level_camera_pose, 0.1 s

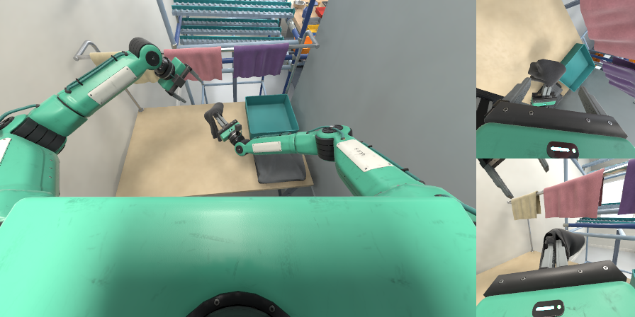R -101 609 556, -63 -17 76, 78 -13 62, 4. L -200 460 572, 38 87 32, 66 -49 56, 100. Base. Head 0 62. Camera 901, 0 89 47, 100 0 0
R475652389437483576578487562004 L450615393538587532566451556100 B500500500 E500500

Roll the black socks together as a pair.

R475652389437483576578487562000
